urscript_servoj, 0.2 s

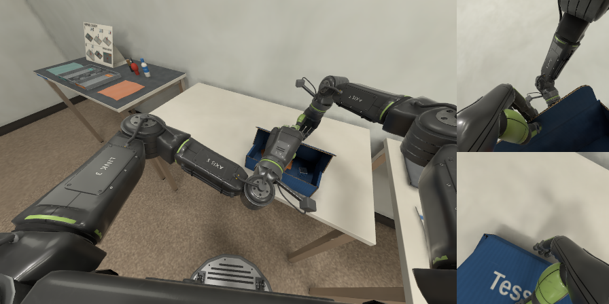R joints 97 29 -112 48 -64 75 -129, 601 -219 915, -46 48 -74, 67 -36 -65, 96, tips 15 -9 123, 21 106 124, 4 106 125, -12 107 122, -28 105 102. L joints 84 6 -105 117 -21 -86 101, 449 -161 1038, 76 -41 -50, -44 24 -87, 0, tips 15 -36 124, 21 -49 125, 5 -50 124, -13 -49 122, -28 -50 110. Torso joints 386. Base. Head 5 48. Camera 102 5 1353, 66 6 -75, 9 -100 0
servoj([1.6893, 0.4980, -1.9482, 0.8447, -1.1198, 1.3162, -2.2512]) # right
rq_move(0) # right
set_thumb([0.015, -0.009, 0.123]) # right
set_index([0.021, 0.106, 0.124]) # right
set_middle([0.004, 0.106, 0.125]) # right
set_ring([-0.012, 0.107, 0.122]) # right
set_little([-0.028, 0.105, 0.102]) # right
servoj([1.4615, 0.0968, -1.8263, 2.0401, -0.3607, -1.5046, 1.7623]) # left
rq_move(255) # left
set_thumb([0.015, -0.036, 0.124]) # left
set_index([0.021, -0.049, 0.125]) # left
set_middle([0.005, -0.050, 0.124]) # left
set_ring([-0.013, -0.049, 0.122]) # left
set_little([-0.028, -0.050, 0.110]) # left
set_torso([0.386])
set_base([0.000, 0.000, 0.0000])
set_head([0.0883, 0.8392])

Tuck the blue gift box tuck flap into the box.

servoj([1.6897, 0.4990, -1.9488, 0.8480, -1.1212, 1.3136, -2.2495]) # right
set_thumb([0.015, -0.008, 0.123]) # right
set_index([0.020, 0.106, 0.124]) # right
servoj([1.4531, 0.0941, -1.8351, 2.0365, -0.3823, -1.5100, 1.7694]) # left
set_thumb([0.018, -0.059, 0.115]) # left
set_index([0.020, -0.038, 0.121]) # left
set_middle([0.004, -0.048, 0.123]) # left
set_ring([-0.012, -0.046, 0.120]) # left
set_little([-0.027, -0.047, 0.109]) # left
set_base([0.000, 0.000, 0.0004])
